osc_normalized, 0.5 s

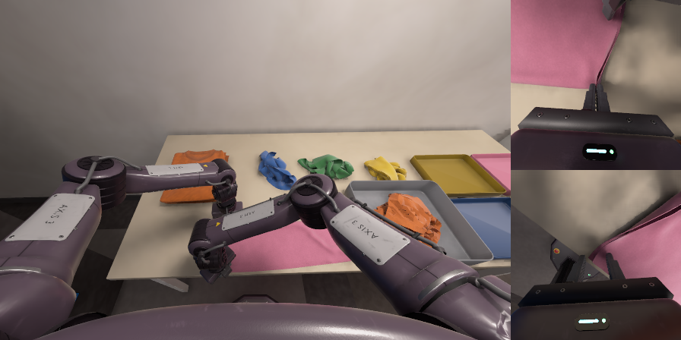R 281 116 14, 4 -3 -100, 76 -64 5, 38. L 434 103 43, -15 0 -99, -9 100 1, 2. Base. Head 0 50. Camera 133 2 757, 64 0 -77, 0 -100 0

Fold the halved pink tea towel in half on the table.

[0.000, 0.001, -0.020, 0.000, 0.000, 0.000, 0.39, 0.000, 0.000, 0.000, 0.000, 0.000, 0.000, 1.00, 0.000, 0.000, 0.000, 0.000, 0.000]
